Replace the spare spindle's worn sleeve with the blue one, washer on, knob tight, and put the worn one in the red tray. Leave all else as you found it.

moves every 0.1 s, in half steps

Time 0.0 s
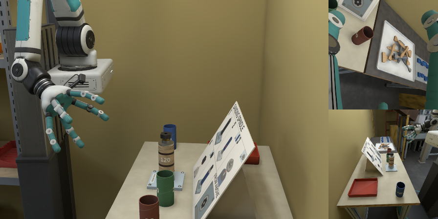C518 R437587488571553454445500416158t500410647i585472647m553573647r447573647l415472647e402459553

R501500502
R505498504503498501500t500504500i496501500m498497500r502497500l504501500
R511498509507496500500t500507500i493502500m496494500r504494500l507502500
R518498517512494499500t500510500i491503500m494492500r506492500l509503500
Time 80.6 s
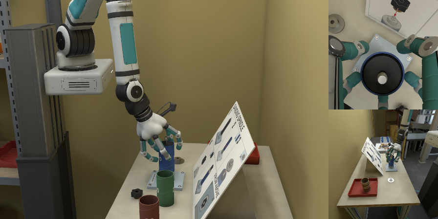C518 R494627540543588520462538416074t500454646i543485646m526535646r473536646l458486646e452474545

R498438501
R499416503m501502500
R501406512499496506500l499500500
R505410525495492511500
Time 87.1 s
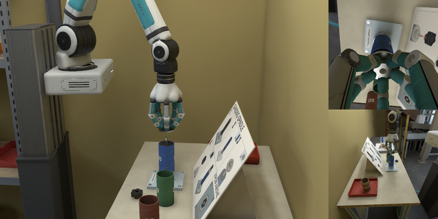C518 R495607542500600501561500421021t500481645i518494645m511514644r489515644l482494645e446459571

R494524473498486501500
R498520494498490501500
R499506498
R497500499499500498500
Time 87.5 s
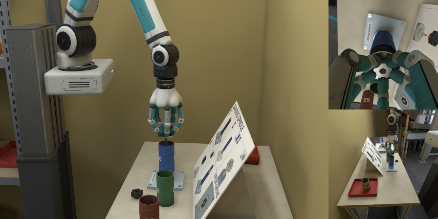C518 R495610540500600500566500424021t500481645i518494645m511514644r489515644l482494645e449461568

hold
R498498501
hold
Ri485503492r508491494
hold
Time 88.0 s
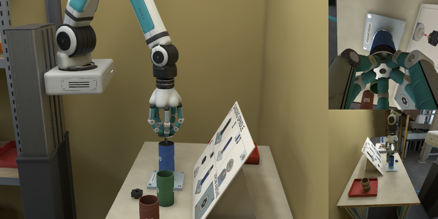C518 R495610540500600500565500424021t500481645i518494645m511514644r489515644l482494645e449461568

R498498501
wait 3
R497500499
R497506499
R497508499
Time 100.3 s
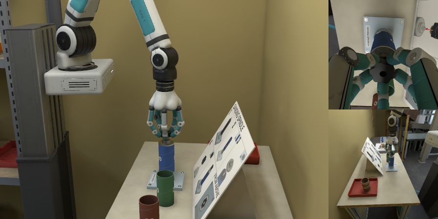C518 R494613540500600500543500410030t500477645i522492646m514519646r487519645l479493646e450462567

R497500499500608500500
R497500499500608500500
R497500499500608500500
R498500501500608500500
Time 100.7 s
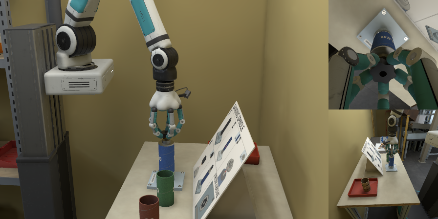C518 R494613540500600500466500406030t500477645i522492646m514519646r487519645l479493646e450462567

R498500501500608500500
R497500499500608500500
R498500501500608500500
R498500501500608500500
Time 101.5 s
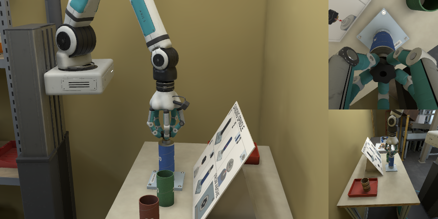C518 R494613540500600500405500532030t500477645i522492646m514519646r487519645l479493646e451462567

R498500501500524500500
hold
hold
Rt500510495i486508492m490484490r508488493l514504493
R498500501502498499500t500503498i495503498m496494497r503496498l505501498
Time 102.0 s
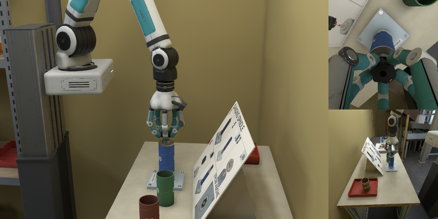C518 R494613540500600500407500535031t500477646i522492646m514520646r487519645l479493646e451462567

R498500501502494499500t500499500i501500500m500500501r500501500l499500500
R498500501500490500500m500501500
R498500501500478500500r500501500
R498500501500460500500t500499500i500500499m501500499r500501500l499500500
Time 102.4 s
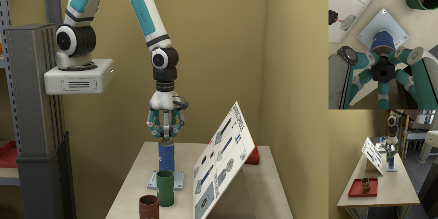C518 R494613540500600500403500523034t500476646i524492646m515522647r485520646l477492646e451462567

R497500499500432500500t500497500i502499500m502501500r499502500l497499500
R499500498500408500500t500496500i503499500m503502500r498503500l496499500
R499498498502398499500t500498500m502502500r499503499l498500500
R497498499502396499500i501499500m500501500r499501500
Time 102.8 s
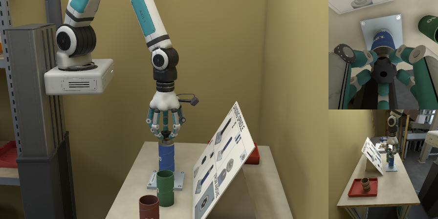C518 R494613540500600500409500458041t500472646i527491646m517523646r484523645l474492646e451462567

R497498499500394500500t500499500i501500500r499501500l499500500
R498498501500394500500m500501500r499501501l498499500
R500498500500396500500
R499498498500396500500t500499500i501500500
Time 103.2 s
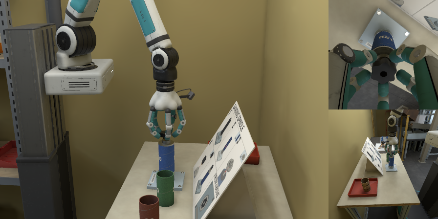C518 R494613540500600500464500407043t500471646i527491646m517524646r483524646l472491646e451462567

R497498499500394500500
R497498499502394499500
R498498501502396499500
R498498501500396500500
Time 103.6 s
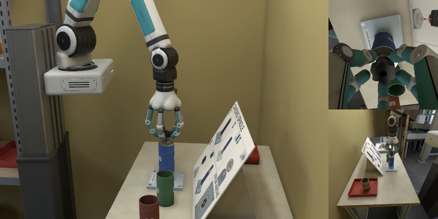C518 R494613540500600500540500408043t500471646i528491646m517524646r483524646l472491646e450462567

R498498501500394500500
R499498498500394500500
R499498498500396500500
R497500499500396500500
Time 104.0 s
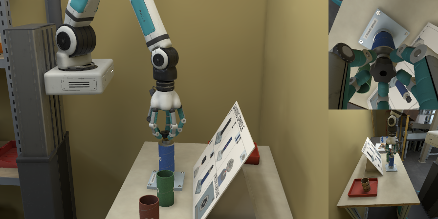C518 R494612540500600500593500463043t500471646i528491646m517524646r483524646l472491646e450462567

R498500501500394500500
R498498501500394500500
R497498499500396500500
R497498499500396500500
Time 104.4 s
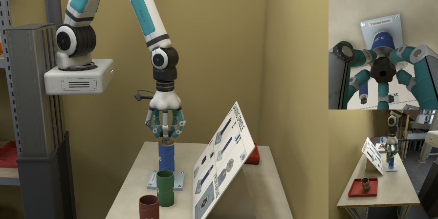C518 R494613540500600500592500539043t500471646i528491646m517524646r483524646l472491646e450462567

R497498499500394500500
R500498500500394500500
R500498500500396500500
R498498501500396500500
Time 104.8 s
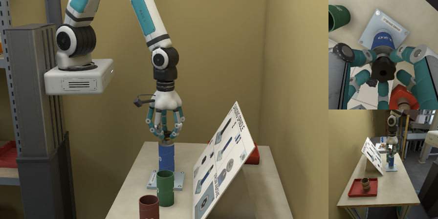C518 R495612540500600500538500592043t500471646i528491646m517524646r483524646l472491646e450462567

R497498499500394500500
R497498499500394500500
R497498499500396500500
R498498501500396500500
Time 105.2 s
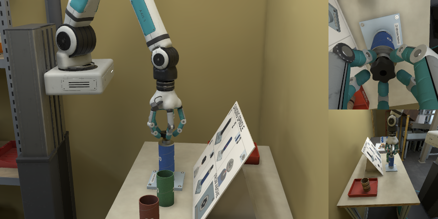C518 R494612540499600500463500593043t500471646i528491646m517524646r483524646l472491646e450462568

R498498501502396499500
R497498499502422499500
R499498498499464498500
hold
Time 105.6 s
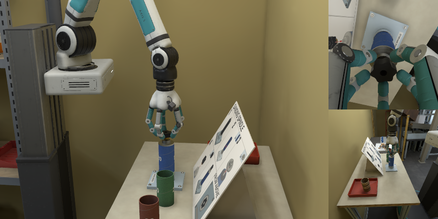C518 R495612540500600500426500567043t500471646i528491646m517524646r483524646l472491646e450462568

R498500501500500500500
Rt500499500l499500500
Rt500502500i497501500m498497500r502497500l503501500
R497498499500502500500t500503500i496501500m497496500r503496500
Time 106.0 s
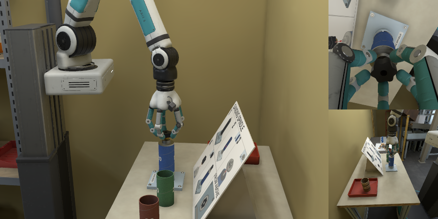C518 R495612540500600500426500567041t500471646i527491646m516523647r484523647l473491646e450462568

R497498499500504500500t500503501l504501501
R497498499500506500500t500503501i496501501m497496500r503496500l504501501
R497498499500516500500t500504500i496501500m497496500r503496500l504501500
R497498499500532500500t500500499i495502500m497496500r503496500l506502500
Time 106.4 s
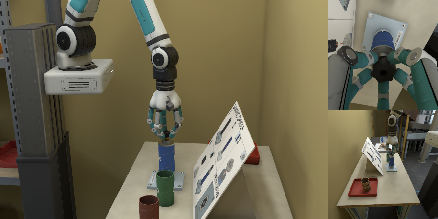C518 R494612540500600500432500574033t500474647i523492647m514519647r486519647l476492647e450462568

R498500501500556500500t500504498i495502498m497496498r503496498l506502497
R500500500500584500500t500510495i488505493m492490493r507489493l515504492
R499500498500600500500t500516493i480508488m487484488r512482488l522506487
R497498499500604500500t500516492i479508487m486483487r512481487l524506486
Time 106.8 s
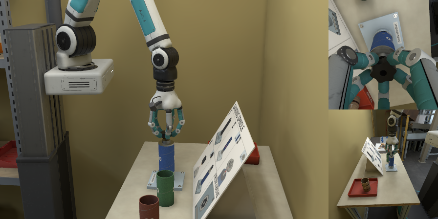C518 R494612540500600500488500599030t500476646i522492646m513518646r488518646l477494647e450462567

R497498499499604498500l523505487
R497498499500606500500t500515493
R497498499500606500500l524504487
R497498499500606500500
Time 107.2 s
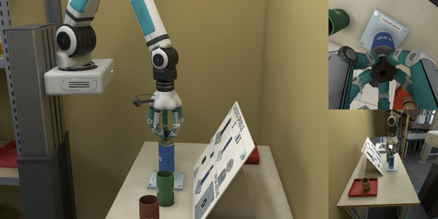C518 R495613540500600500561500579029t500476646i521493646m513518646r488518646l477494647e450462567

R498498501500604500500
R497498499500604500500
R497498499500606500500
R497498499500606500500
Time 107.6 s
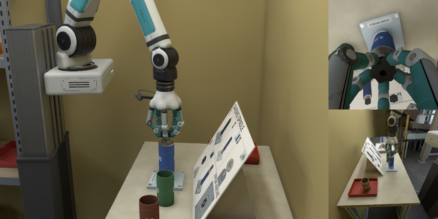C518 R495613540500600500599500513029t500476646i521492646m513517646r488518646l477494647e450462568

R497498499500606500500
R498498501502604499500i480508488r511481487l524503486
R498498501502604499500
R497498499500606500500
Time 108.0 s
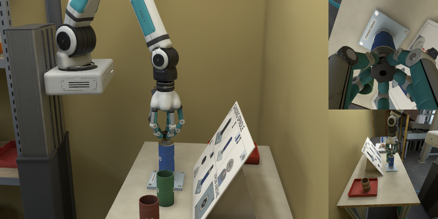C518 R495613540500600500580500440029t500476646i521493646m513517646r488518646l477494646e451462567

R498498501500606500500
R498498501499604498500
R498498501499604498500i481508489m487484489l524502487
R498498501500606500500
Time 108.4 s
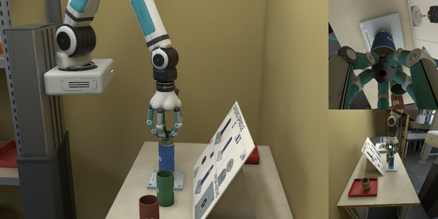C518 R495613540500600500516500401029t500476646i521493646m512518646r487518646l477493647e451462567

R498498501500606500500
R498498501500606500500
R498498501499606498500
R498498501499604498500
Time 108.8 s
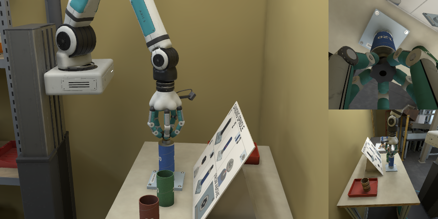C518 R494613540500600500442500419029t500476646i521493646m512518646r487518646l477493647e451462567

R498498501500604500500
R498498501500606500500
R498498501500606500500
R498498501500604500500
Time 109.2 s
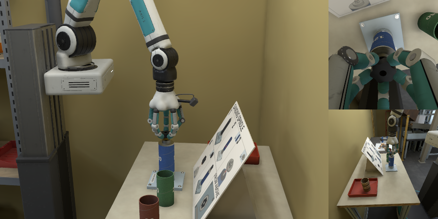C518 R494613540500600501401500483029t500476646i521493646m512518646r487518646l477493647e450462567

R498498501500604500500i480507489r511480487l525502487
R498498501498592501500
R500498500498554501500
R500498500500518500500
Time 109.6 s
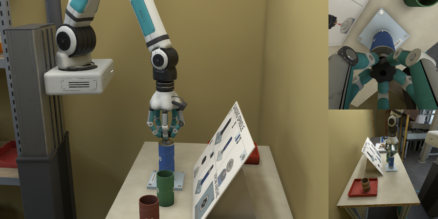C518 R494613540500600500406500535029t500476646i521493646m512518646r487518646l477493647e451462567

hold
R500498500500500500500
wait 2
R500498500500498500500t500510495i487505493m491489493r507487492l517502492
Rt500502499i497501499m498497499r502497499l504500499
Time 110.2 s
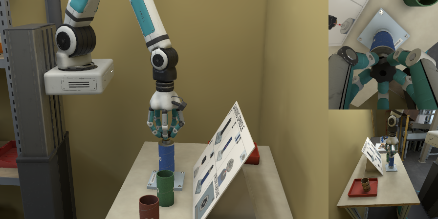C518 R494613540500600500406500535030t500475646i521493646m512518646r487518646l477493647e451462567

R500498500500494500500t500499500i501500500m501500500r500501500l499500500
R500498500500490500500
R498498501500478500500t500499499m500500499r500500499
R498498501500460500500t500499499i500499499m500500499r500500499l500499499
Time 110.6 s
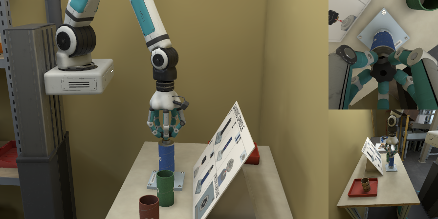C518 R494613540500600500403500523034t500473646i524493647m513520646r486520646l475493647e450462567

R498500501500432500500t500497500i503498500m502502500r498502500l497498500
R500500500500408500500t500496500i503497499m503503499r498503500
R500498500500398500500t500498500r498502500l497499500
R497498499500396500500t500501500
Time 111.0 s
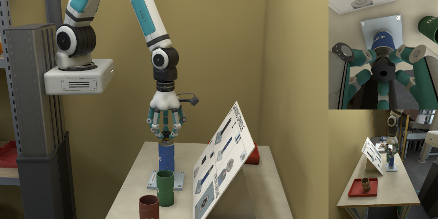C518 R495613540500600500409500458041t500470646i527491646m516523645r483522646l473491647e451462567

R497498499500396500500i500500501
R497498499500394500500i500501501m500500501
R497498499500394500500t500499500i501500500m501501501r499502500l499500500
R497500499500396500500i501500500
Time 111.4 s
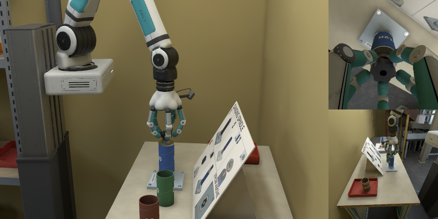C518 R494613540500600500465500406041t500471646i527491646m516523646r483523646l472491647e450462568

R497500499502396499500
R498500501500396500500t500499501
R498498501500396500500
R498498501500396500500
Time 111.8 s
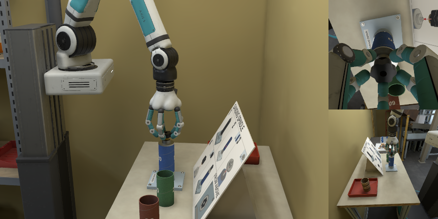C518 R495613540500600500540500408043t500470647i528491646m517524646r482524646l471491647e450462568

R497498499500396500500i501500500
R497498499500394500500
R497498499500394500500
R497500499500396500500
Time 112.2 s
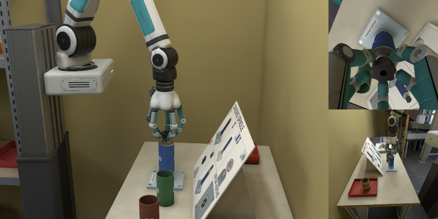C518 R494613540500600500593500463043t500470647i529491646m517524646r482524646l471491647e450462567

R498500501500396500500
R500498500500396500500
R500498500500396500500
R497498499500396500500
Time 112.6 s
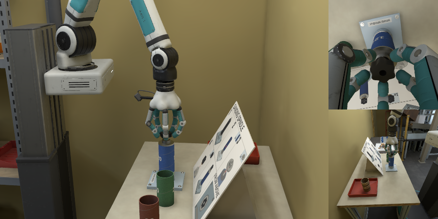C518 R495613540500600500592500538043t500470647i529491646m517524646r482524646l471491647e450462567

R497498499500394500500
R497498499500394500500
R497500499500396500500
R497500499500396500500
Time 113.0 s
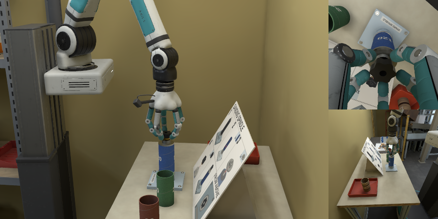C518 R494613540500600500539500592043t500470647i529491646m517524646r482524646l471491647e450462567

R498498501500396500500
R498498501499396498500
R498498501499396498500
R497498499500394500500
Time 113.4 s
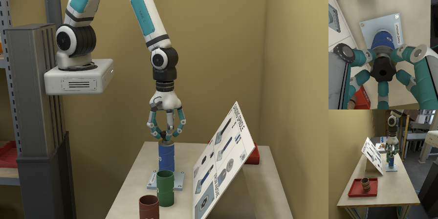C518 R494613540500600500464500593043t500470647i529491646m517524646r482524646l471491647e450462567

R497498499500396500500
R499500498500422500500
R499500498500464500500
hold
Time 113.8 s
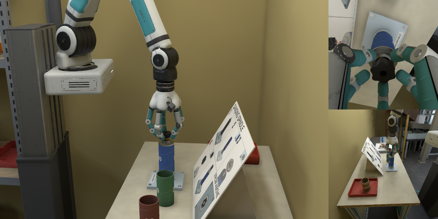C518 R494613540500600500427500568043t500470647i529491646m517524646r482524646l471491647e451462567

R498498501
Rt500501500l501500500
Rt500504500i497501501m499498501r502498501l504501500
Rt500506500i496501500m498497500r503497500l505501500
R497498499500504500500t500506500i495502500m498496500r503496500l505501500
